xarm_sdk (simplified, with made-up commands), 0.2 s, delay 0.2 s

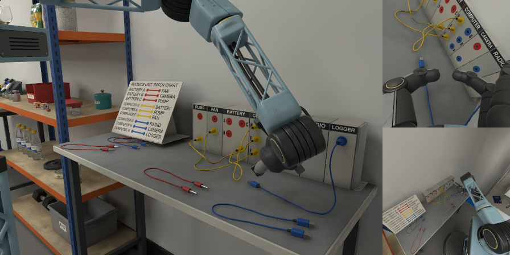R 381 -682 124, 89 17 -43, 41 -72 57, 24, tips 0 -25 158, 30 122 160, 0 22 160, -30 124 157. Base. Camera -469 -713 412, 92 31 -24, 32 -95 -1
arm.set_servo_cartesian([380.8, -681.9, 124.3, 127.0, -44.9, 72.5])
arm.set_gripper_position(133)
arm.move_thumb(0.0, -24.7, 157.9)
arm.move_index(30.3, 121.8, 159.6)
arm.move_middle(0.0, 22.4, 160.5)
arm.move_ring(-30.3, 124.3, 157.2)
base.move(0.0, 0.0, 0.0)

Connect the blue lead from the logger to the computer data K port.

arm.set_servo_cartesian([396.0, -665.7, 90.9, 146.0, -48.9, 68.3])
arm.set_gripper_position(131)
arm.move_thumb(0.0, -24.0, 157.2)
arm.move_index(30.3, 125.4, 156.1)
arm.move_middle(0.0, 22.4, 160.4)
arm.move_ring(-30.3, 124.5, 157.1)
